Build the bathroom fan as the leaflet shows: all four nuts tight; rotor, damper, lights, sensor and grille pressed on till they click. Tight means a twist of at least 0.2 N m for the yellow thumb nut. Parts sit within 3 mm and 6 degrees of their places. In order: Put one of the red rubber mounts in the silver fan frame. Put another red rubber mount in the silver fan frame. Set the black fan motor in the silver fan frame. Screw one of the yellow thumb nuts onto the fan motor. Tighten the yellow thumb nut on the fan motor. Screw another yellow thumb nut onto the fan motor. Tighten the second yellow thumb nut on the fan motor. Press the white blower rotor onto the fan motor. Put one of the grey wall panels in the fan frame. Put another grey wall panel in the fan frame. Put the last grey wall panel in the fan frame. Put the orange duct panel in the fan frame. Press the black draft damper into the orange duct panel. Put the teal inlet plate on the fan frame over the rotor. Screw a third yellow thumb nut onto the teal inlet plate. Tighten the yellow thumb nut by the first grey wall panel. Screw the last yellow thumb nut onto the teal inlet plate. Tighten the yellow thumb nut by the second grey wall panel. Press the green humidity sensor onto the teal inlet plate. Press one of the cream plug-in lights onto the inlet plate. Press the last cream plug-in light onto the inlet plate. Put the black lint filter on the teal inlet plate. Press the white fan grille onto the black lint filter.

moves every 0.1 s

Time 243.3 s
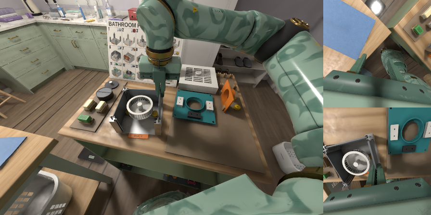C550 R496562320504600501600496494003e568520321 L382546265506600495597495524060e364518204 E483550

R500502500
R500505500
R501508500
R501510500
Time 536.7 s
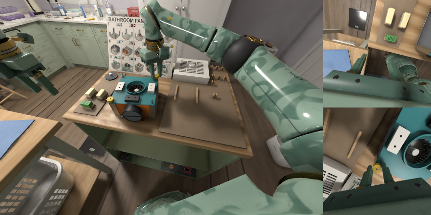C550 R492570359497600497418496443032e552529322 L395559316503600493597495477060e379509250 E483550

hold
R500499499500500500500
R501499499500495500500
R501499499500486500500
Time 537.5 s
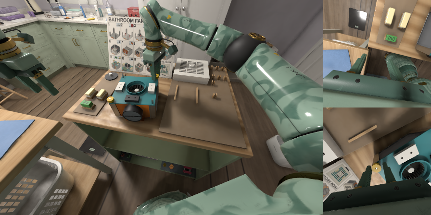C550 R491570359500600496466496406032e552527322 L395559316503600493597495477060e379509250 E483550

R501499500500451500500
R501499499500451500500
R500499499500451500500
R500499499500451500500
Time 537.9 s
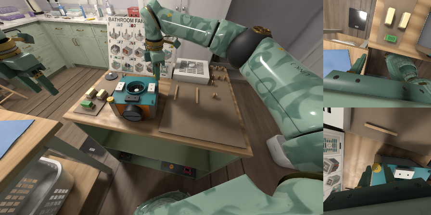C550 R491570359503600497537496407032e553524322 L395559316503600493597495477060e379509250 E483550

R500499499500451500500
R500499499500451500500
R500499500500451500500
R500499500500451500500
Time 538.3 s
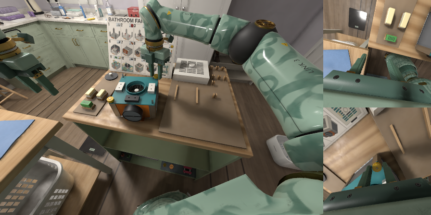C550 R491570359504600499589496455032e553521321 L395559316503600493597495477060e379509250 E483550

R500500499500451500500
R500499499500451500500
R500499500500451500500
R500499500500451500500
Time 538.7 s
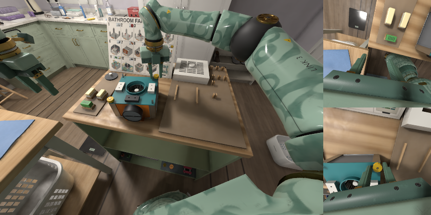C550 R491570359504600502597495525032e552519321 L395559316503600493597495477060e379509250 E483550

R500499500500451500500
R501499500500451500500
R500500500500451500500
R500500499500452500500
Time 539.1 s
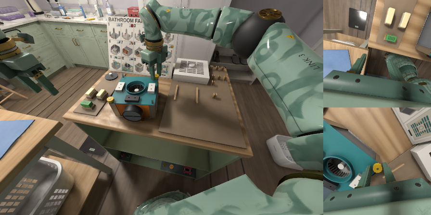C550 R491571359502600504557495582032e552517320 L395559316503600493597495477060e379509250 E483550

R500499499499451500500
R501499499499451500500
R501499499500451500500
R501500499500451500500
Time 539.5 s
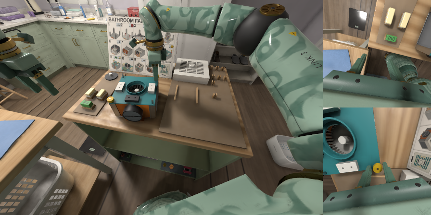C550 R491570359499600504488496599032e552515320 L395559316503600493597495477060e379509250 E483550

R500499500500451500500
R500499500500451500500
R500499499500451500500
R501499499499451500500
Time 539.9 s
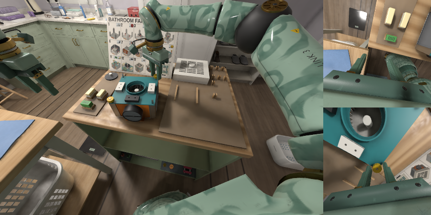C550 R491570359497600503426496567032e552513320 L395559316503600493597495477060e379509250 E483550

R500499499499450500500
R500499500500450500500
R500499499500456500500
R500499499500465500500
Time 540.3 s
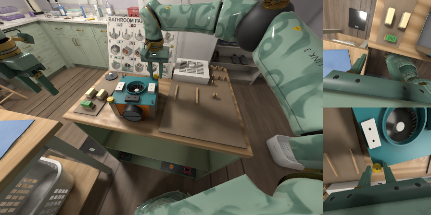C550 R491570359496600500401496513032e552512319 L395559316503600493597495477060e379509250 E483550

R500499500500477500500
R500500500500489500500
hold
hold
hold
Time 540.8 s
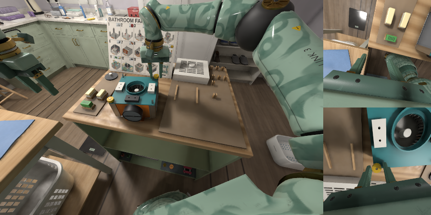C550 R491570359496600499400496491032e551512319 L395559316503600493597495477060e379509250 E483550

hold
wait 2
R500500499500500500497
hold
R501499499500500500497
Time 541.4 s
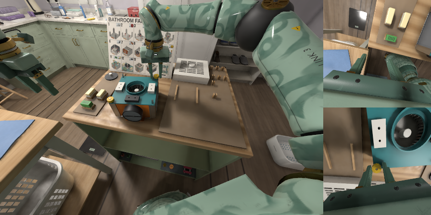C550 R491571359496600499400496492026e551512319 L395559316503600493597495477060e379509250 E483550

R501499499
R500499499500500500497
hold
R499499499500500500497
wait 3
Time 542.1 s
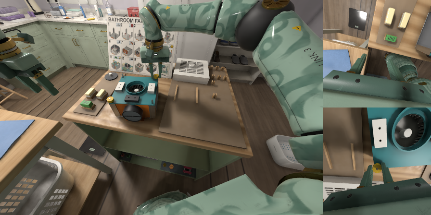C550 R492570359497600499400496492025e551512319 L395559316503600493597495477060e379509250 E483550

R500499499500510500500
R500499499500521500500e501505501
R499499499500534500500
R499499499501544500500
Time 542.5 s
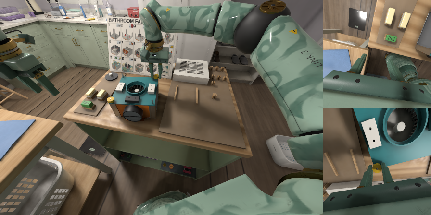C550 R491571359497600500402497520025e551514320 L395560316503600493597495477060e379509250 E483550

R499499499501549500500
R500499500500549501497
R500499500500549501500
R500499499500550500500
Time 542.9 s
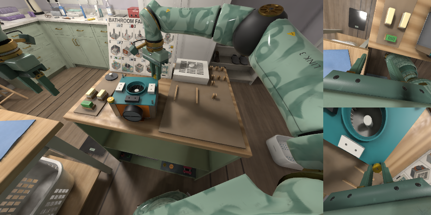C550 R491571359497600502439496579024e552515320 L395560316503600493597495477060e379509250 E483550

R500499499501550500500
R500499499501549500500
R501499499500549500500
R501499499500549500500
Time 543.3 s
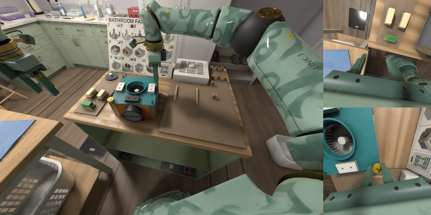C550 R491571359500600504498496600024e552516320 L395560316503600493597495477060e379509250 E483550

R500499499500549500500
R500499499500549500500
R500499498500549500500
R500499498500549500500
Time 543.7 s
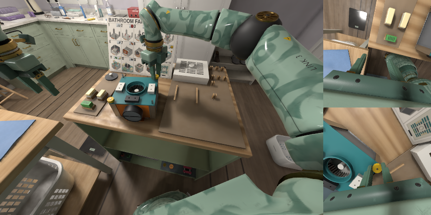C550 R491571360502600504564496577024e552518321 L395560316503600493597495477060e379509250 E483550

R500499498501549500500
R500499498501549500500
R500499498500549500500e501508502
R500499497500549500500
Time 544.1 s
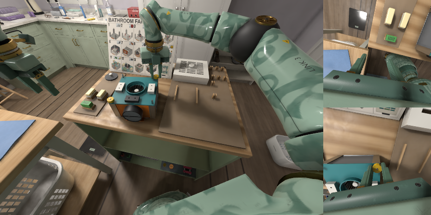C550 R491571360504600502599495516024e552520321 L395560316503600493597495477060e379509250 E483550

R499499497500549500500
R499499497500549501500
R499499498500549501500
R499499498500550500500
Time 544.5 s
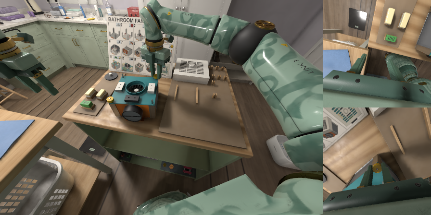C550 R491570360504600499579496439024e553522321 L395559316503600493597495477060e379509250 E483550

R499499498500549500500
R499499498500549501500
R498499498500549501500
R498499498500549501500
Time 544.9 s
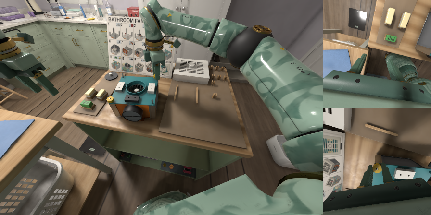C550 R492571360502600497519496402024e552524322 L395559316503600493597495477060e379509250 E483550

R498499498500549501500
R499499498500549501500
R499499499500549500500
R499499499500547500500
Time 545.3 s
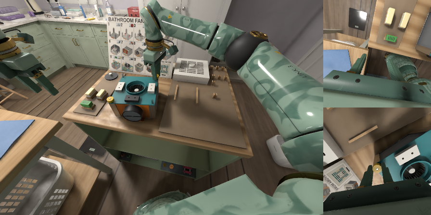C550 R492571359500600496450496414024e552527322 L395559316503600493597495477060e379509250 E483550

R498499499500539501500e498510500
R498499499500528501500
R499499500501515501500
R499499500501505500500
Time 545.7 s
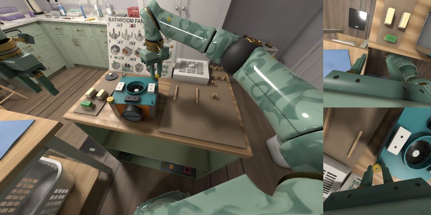C550 R492571359498600497418496443024e552530322 L395559316503600493597495477060e379509250 E483550

hold
hold
R499499500500499501508
hold
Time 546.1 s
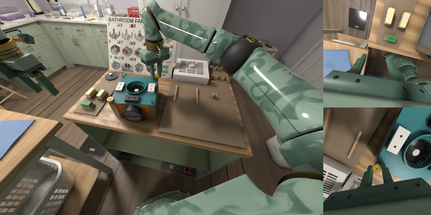C550 R492571359498600497418496443032e552530322 L395559316503600493597495477060e379509250 E483550

hold
R500499499
R501499499500495500500
R501499499500485500500
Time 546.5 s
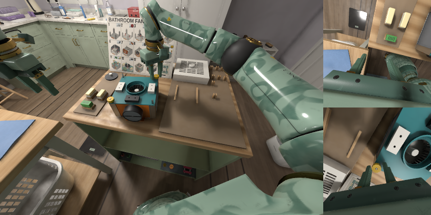C550 R491571359497600497420496441032e552530322 L395559316503600493597495477060e379509250 E483550

R500500500500473500500
R500499500500461500500
R500499499500454500500
R501499499500451500500
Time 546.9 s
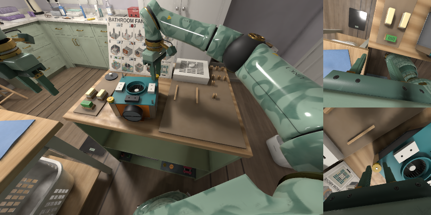C550 R491571359499600496460496409032e552527322 L395560316503600493597495477060e379509250 E483550

R501499499500451500500
R500499499500450500500
R500499499500451500500
R500499499500451500500
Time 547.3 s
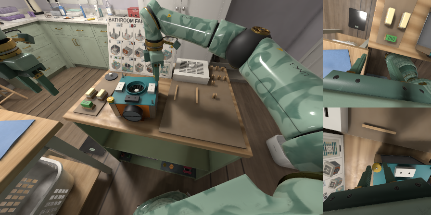C550 R491571359502600496522496402032e552524322 L395559316503600493597495477060e379509250 E483550

R500499500500451500500
R500499500500451500500
R500500499500451500500
R500499500500451500500
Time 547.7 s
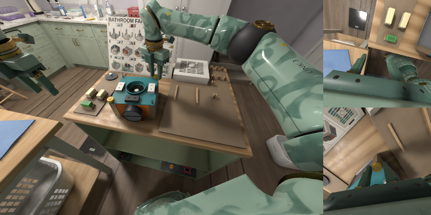C550 R491571360504600499585495448032e552521321 L395560316503600493597495477060e379509250 E483550

R500499500500451500500
R500499499500451500500
R501499499500451500500
R501499499500451500500
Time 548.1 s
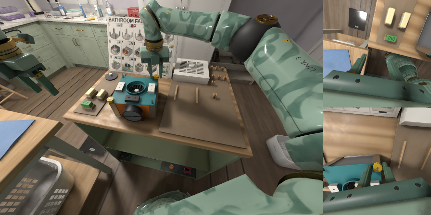C550 R491571359505600501600495508032e552519321 L395560316503600493597495477060e379509250 E483550

R501499499500451500500
R500499500500451500500
R500500500499451500500
R500500499499451500500
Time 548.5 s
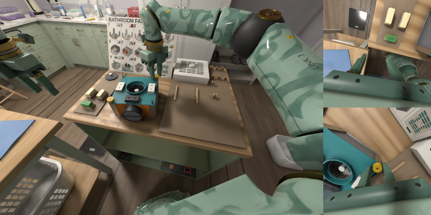C550 R491571359503600504563496578032e552517320 L395559316503600493597495477060e379509250 E483550

R501499499500451500500e502500500
R501499499500451501500
R500500499500451500500
R500499499500451500500
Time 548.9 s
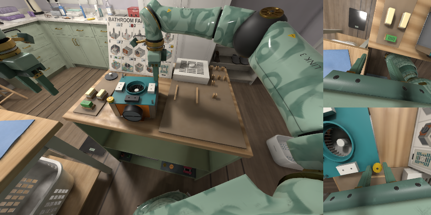C550 R491571359499600504505496600032e552516320 L395559316503600493597495477060e379509250 E483550

R500498499500451500500
R501499500500451500500
R500499500500451500500
R500499499499451500500
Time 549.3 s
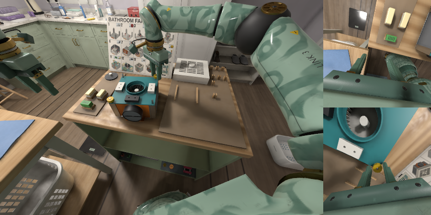C550 R491571359497600503431496572032e552514320 L395559316503600493597495477060e379509250 E483550

R500499499499450500500
R500500499500450500500
R500500500500457500500
R500499500500466500500
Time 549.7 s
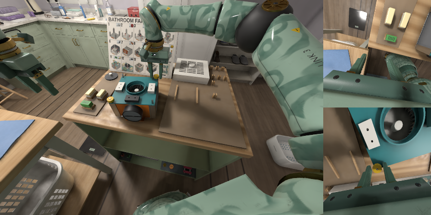C550 R491571359496600500402496518032e552513319 L395559316503600493597495477060e379509250 E483550

R500499500500478500500
R500500499500490500500
hold
hold
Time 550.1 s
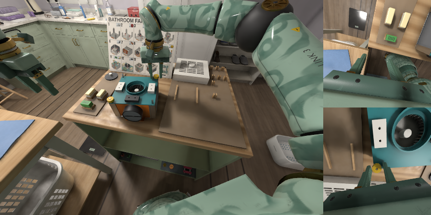C550 R491571359496600499400496491032e552512319 L395559316503600493597495477060e379509250 E483550

hold
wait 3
R501500500500500500497
hold
hold
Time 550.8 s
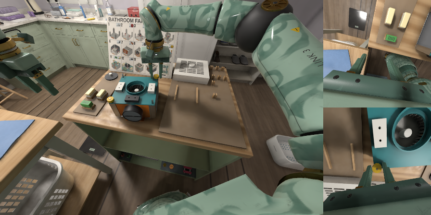C550 R492571359496600498400496491029e552513319 L395559316503600493597495477060e379509250 E483550

R500499499500500500497
hold
R500499499500500500497
hold
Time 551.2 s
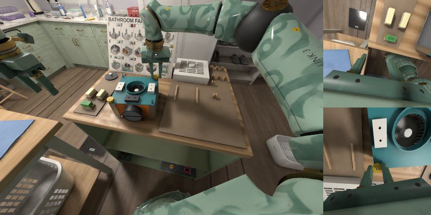C550 R492571359496600498400496492025e551512319 L395559316503600493597495477060e379509250 E483550

R500499499500500500497
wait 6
R499499499
hold
hold
hold
R499499499501510500500
R499499499501522500500
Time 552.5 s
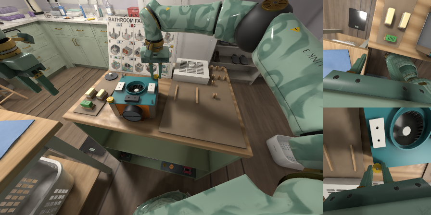C550 R491571359496600499400496497025e551512319 L395559316503600493597495477060e379509250 E483550

R499499498500534500500
R500499498500544500500
R500499498500548500500
R500499499500550501497
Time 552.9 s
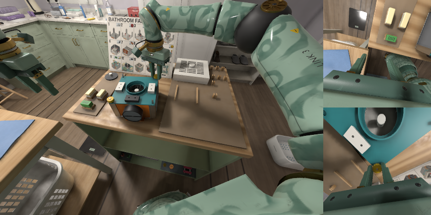C550 R491571359497600502420497560024e552513319 L395559316503600493597495477060e379509250 E483550

R500499499500550501500
R500499499500549500500
R500499499500549500500
R500499498501549500500
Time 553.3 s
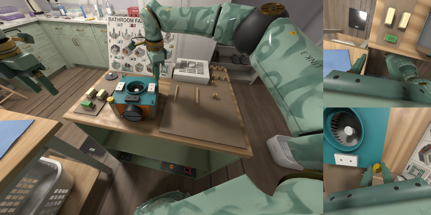C550 R491571359499600504480496598024e552514320 L395559316503600493597495477060e379509250 E483550

R501499498500549500500
R501499498500549500500e502507502
R501499497500550500500
R500499497500550500500
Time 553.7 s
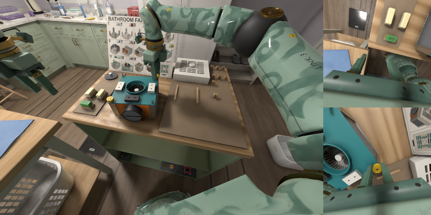C550 R491570359502600504550495587024e553516320 L396559316503600493597495477060e379508249 E483550

R500499497500549500500
R501499497500549500500
R500499497500549500500
R500499497500549500500
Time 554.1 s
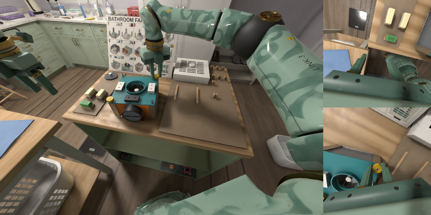C550 R491570359504600503594495533024e553518320 L396559316503600493597495477060e379508249 E483550

R500498497500549500500
R499498497500549500500
R499498497500549500500
R499498497500549501500
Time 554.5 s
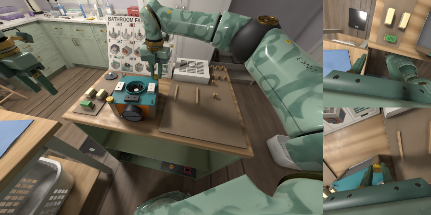C550 R491570359505600500593495463024e553519321 L396559316503600493597495477060e379508249 E483550

R499498497500549501500
R499498497500549500500e499509501
R498498497500549500500
R498498498500549501500
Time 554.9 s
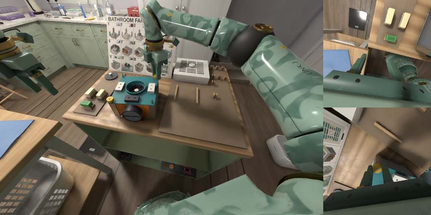C550 R492571359504600498553496415024e553523321 L395559316503600493597495477060e379509249 E483550

R498498498500549501500
R498498498500549501500
R498498498500549501500
R498498498500549501500
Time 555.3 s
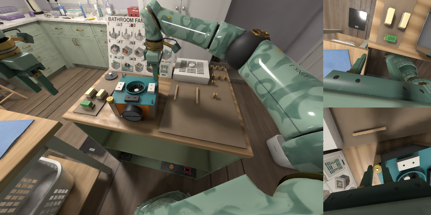C550 R492571359501600496475496403024e553526322 L395559316503600493597495477060e379509250 E483550

R498498498500549501500
R498498499500548501500
R498498499500539500500
R498498499501528500500
